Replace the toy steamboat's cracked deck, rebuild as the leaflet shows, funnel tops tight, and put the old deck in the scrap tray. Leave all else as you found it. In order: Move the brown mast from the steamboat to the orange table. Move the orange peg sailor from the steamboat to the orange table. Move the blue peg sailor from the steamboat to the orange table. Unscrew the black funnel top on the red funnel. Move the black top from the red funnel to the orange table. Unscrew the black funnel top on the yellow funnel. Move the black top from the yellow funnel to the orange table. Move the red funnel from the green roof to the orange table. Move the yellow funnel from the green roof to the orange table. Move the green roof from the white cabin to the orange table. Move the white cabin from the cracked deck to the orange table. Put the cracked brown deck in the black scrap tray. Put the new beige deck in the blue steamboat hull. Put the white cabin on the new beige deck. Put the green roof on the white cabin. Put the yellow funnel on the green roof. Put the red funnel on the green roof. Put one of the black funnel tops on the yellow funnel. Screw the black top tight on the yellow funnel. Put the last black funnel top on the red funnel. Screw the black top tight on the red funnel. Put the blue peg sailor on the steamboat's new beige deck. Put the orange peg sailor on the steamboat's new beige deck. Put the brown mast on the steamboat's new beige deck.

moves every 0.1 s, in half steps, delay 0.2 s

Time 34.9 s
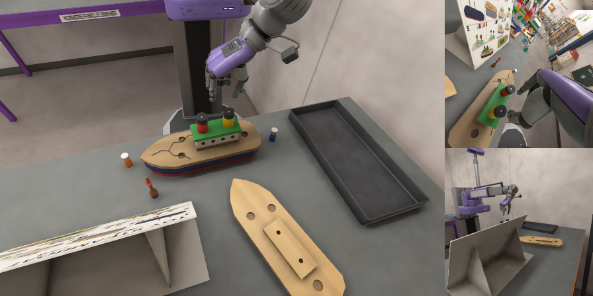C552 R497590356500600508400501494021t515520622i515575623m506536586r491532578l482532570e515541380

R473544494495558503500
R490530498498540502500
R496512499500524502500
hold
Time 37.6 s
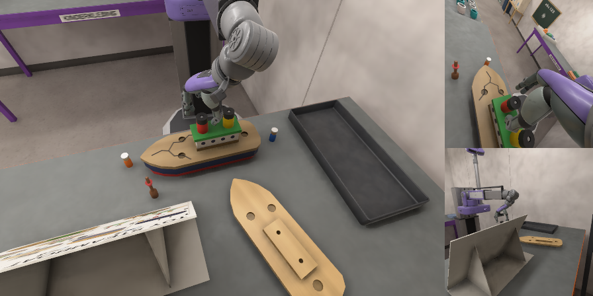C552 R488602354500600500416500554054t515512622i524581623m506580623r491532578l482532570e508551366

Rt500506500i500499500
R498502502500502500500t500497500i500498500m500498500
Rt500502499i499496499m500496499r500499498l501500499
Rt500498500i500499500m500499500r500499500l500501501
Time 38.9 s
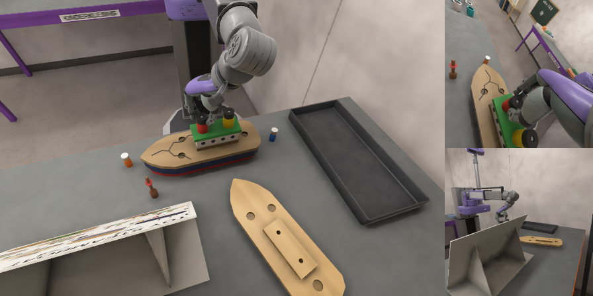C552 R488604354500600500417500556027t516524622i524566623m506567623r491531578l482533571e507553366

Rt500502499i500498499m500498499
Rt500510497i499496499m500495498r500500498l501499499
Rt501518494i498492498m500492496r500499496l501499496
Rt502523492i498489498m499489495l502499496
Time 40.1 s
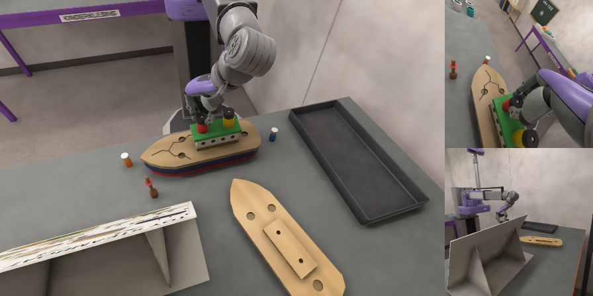C552 R488604354500600500416500555021t516527622i523563623m506564623r492529570l484530560e508553367

R500496502498384500500r500499496l500501498
R500496502498382500500
R500498502498382500500
R500498502498380500500t500521492r500500497
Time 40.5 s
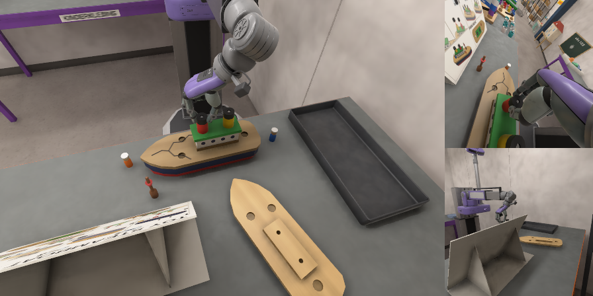C552 R488604354501600501400501491021t517528622i523563623m505563623r492528567l483530558e507553387

R500498502498380500500
R499498504498380500500
R499498504498380500500
R497498504498380498500t499520493r500501498
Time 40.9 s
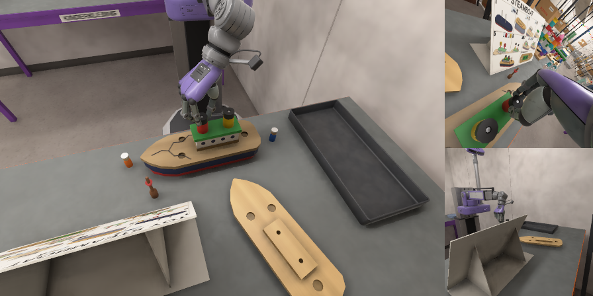C552 R488604354500600501438501421020t516528622i523563623m505564623r492528565l483531557e495552403

R497498504498382498500
R498498502498382498500
R498498502498382498500
R496498501499382496500
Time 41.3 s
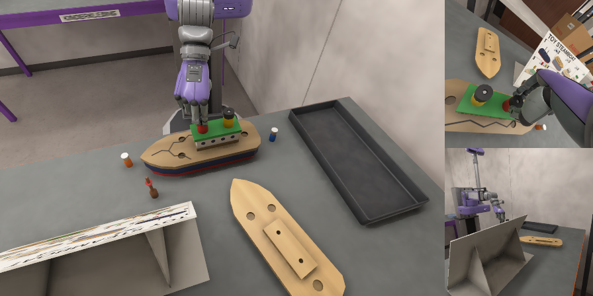C552 R488604354499600501515501401020t516528622i523563623m505564623r492528565l483531557e478552404

R496498501499380496500
R496498501500380498500
R498498502500380498500
R498498500502382498500
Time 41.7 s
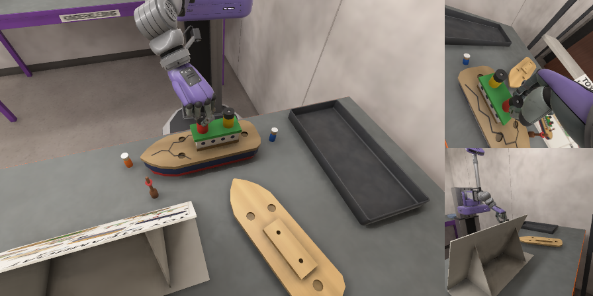C552 R488604354499600500582501443020t516528622i523563623m505564623r492528565l483531557e465553389

R498498500502380498500
R498498500502382498500
R498498500502382498500
R498498500502404500500t499510497i500495499m500494498
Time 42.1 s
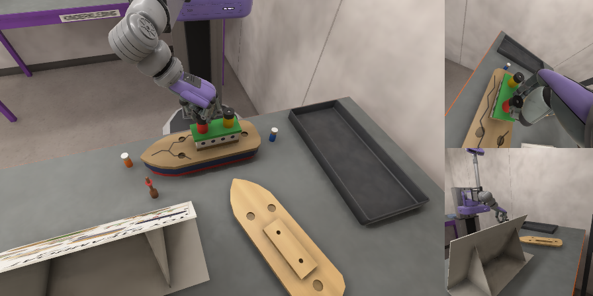C552 R488604354499600499598501521020t516528622i523563623m505564623r492528565l483531557e465553368

R498498500502444500500t501500500i500501500m500499500r500500501l501500500
Rt500499500m500501500r500500501l501500500
R500498500502502500500r500500499l499500500
R500498500500528500500t499499500i500501500m500501500r500500499l499500500
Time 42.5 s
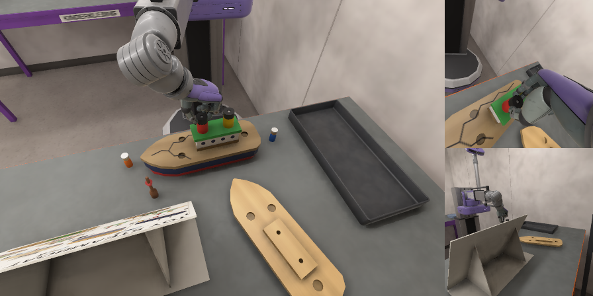C552 R488604354500600500573500569023t516527622i524564623m505565623r492528565l483531557e471553358

R498498500500556500500m500501500
R498498502500582500500t499495500i500505500m500505500r500500501l501500501
R498498502500602500500t499494500i500509500m500509499r499501505l501500505
R500498502498614500500t499496500i499509499m501508499r499501506l500500509
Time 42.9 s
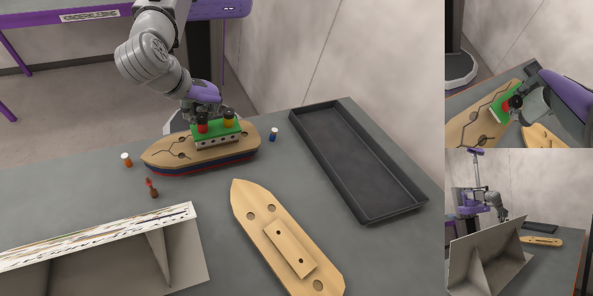C552 R488604354500600500588500548026t516526622i524566623m505567623r492528565l482531556e466553364

R497498504498620500500i500505500m501504500l499500506
R499498504498622500500i500501500r500501503l500500506
R499498504498622500500t500501500i500499500m500499500r500501503l500501507
R500498502498622500500r500501503
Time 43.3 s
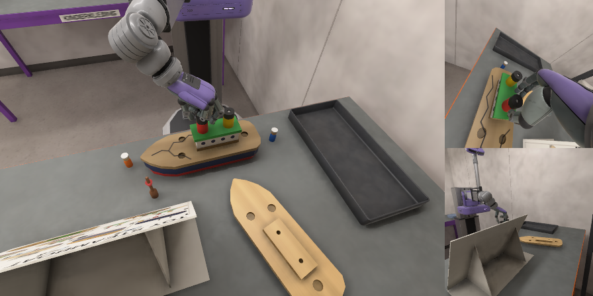C552 R488604354499600501596501473039t515521622i523575623m506575623r491529571l482531563e463552385

R500498502496622499500i500499500r500501503l500502505
R498496502496620501500r500501503l500501502
R500496502498620502500l500501502
R502496500498622502500
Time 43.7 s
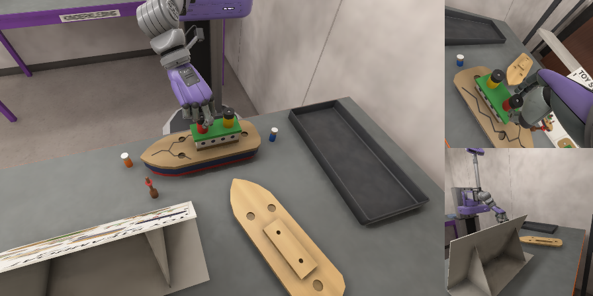C552 R488604354501600502544501410037t515522622i523574623m506574623r492531576l482532569e474552403

R502498500497622504500
R500498500497622504500
R498496500499622504500
R498496500499620504500
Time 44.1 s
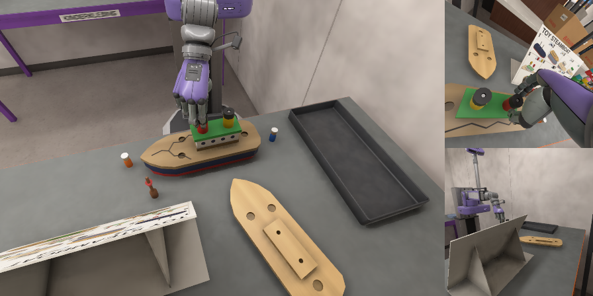C552 R488604354502600501464502407037t515522622i523574623m506574623r492532578l482532570e493552405

R498496500499622504500
R498498500502622502500t500503500i500498500m500497500
R498498500502622502500t500505500i500496500m500496500
R500498500504622503500m500496500
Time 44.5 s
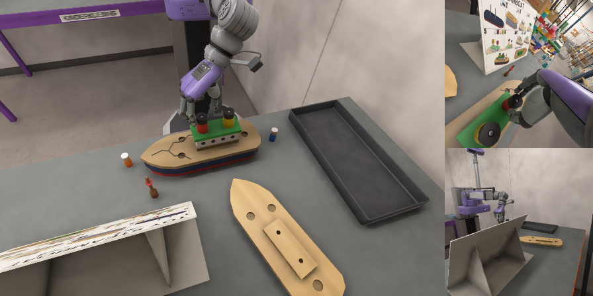C552 R488604354501600499407501464037t515522622i523573623m506574623r492532578l482532570e507552390

R500498500504622501500t500504500i500496500m500496500
R498496500504596501500t500504500i500496500m500496500
R496496499504552501500t500504500i500496500m500496500
Rt500499500i500496500m500496500
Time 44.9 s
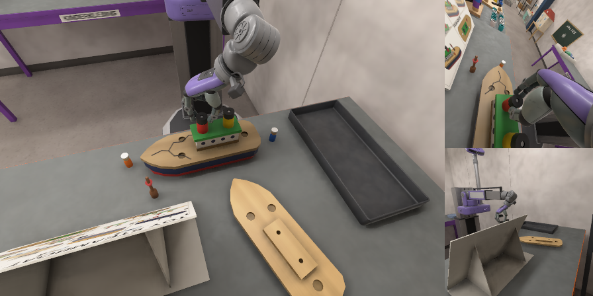C552 R488604354501600499410501544027t515527622i523569623m506569623r492532578l482532570e508552368

Ri500495500m500501500
Rt501508498i500497500m500497499r500499499l501500500
R500498502500492500500t502518495i499494499m500494498r500499496l501499497
R500498502500456500500t502515496i499495498l502499496
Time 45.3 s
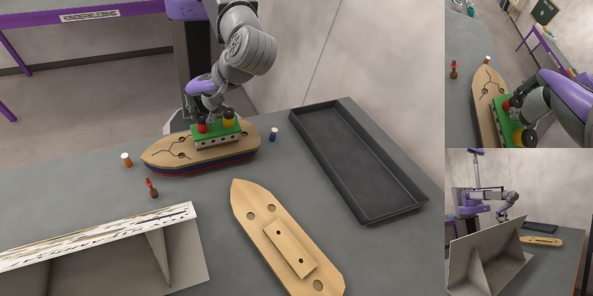C552 R488603354500600500417500556025t515526622i524566623m506567623r492532578l482532570e507553366

R500498502500414500500i499493498m500493498r500499496
R497498504498388500500t501512497i499492498r500499496l502500496
R497498504498382500500t501513496i499491498r500499496l502500496
R498498502498380500500t501514496r500499496
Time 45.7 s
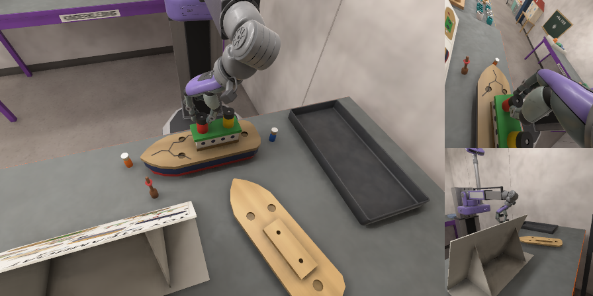C552 R488604354500600501402500521022t515529622i524566623m506566623r492530574l483531566e509552379

R498498502498380500500t501516495r500499496l501499496
R498498502498382500500r500499496l500499496
R497498504498382500500t500515495r500499496
R497498504498382500500r500499496l500500498
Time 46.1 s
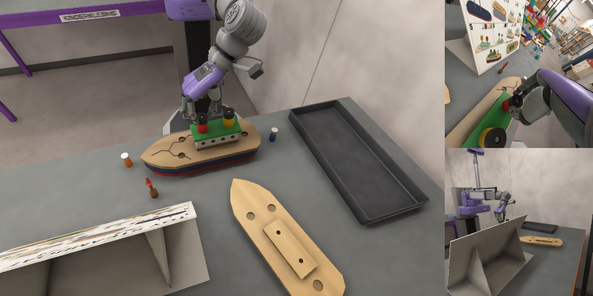C552 R488604354501600501418501443022t515529622i524566623m506565623r492529570l484530561e501552399

R497498504496382497500r500500496l500501498
R498498502496382497500
R498498502498382498500
R496498501498382498500t501513496m500492497r500500497
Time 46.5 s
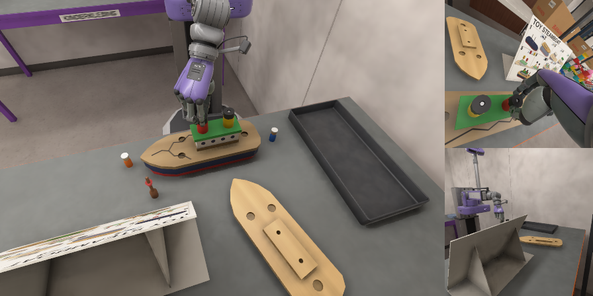C552 R488603354500600501485501401022t515529622i524566623m506566623r492528566l483530558e484552407

R498498502499382496500
R498498502499382496500
R498498500500380498500
R498498500500380498500
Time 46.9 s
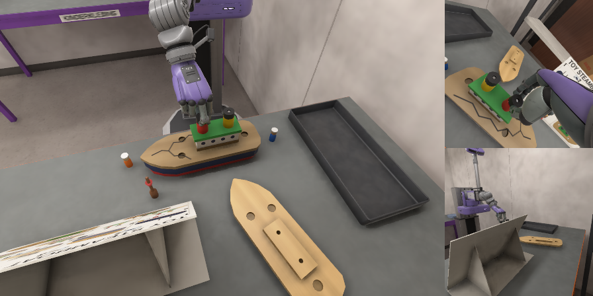C552 R488603354499600500561501421022t514529622i524566623m506566623r492528564l483531557e468552397

R498498502502380498500
R498498502502380498500
R498498502502380498500
R498498502504382499500
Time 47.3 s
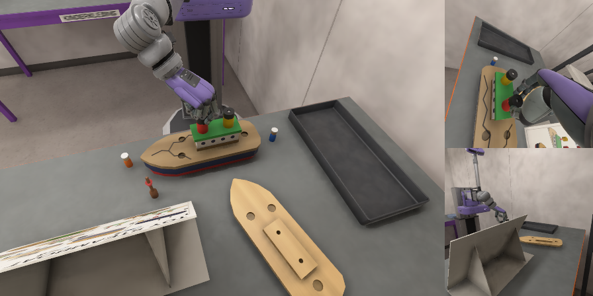C552 R488603354499600499600501491022t514529622i524566623m507566623r492528564l483531557e463552376

R498498500504388501500t501510497i499493499m500494498
R498498500504424501500t501504499i500498499m500498499r500500499
R500498502502464500500t501500500i500501500m500501500r500500501
R497498504502496500500t500499500r499500500
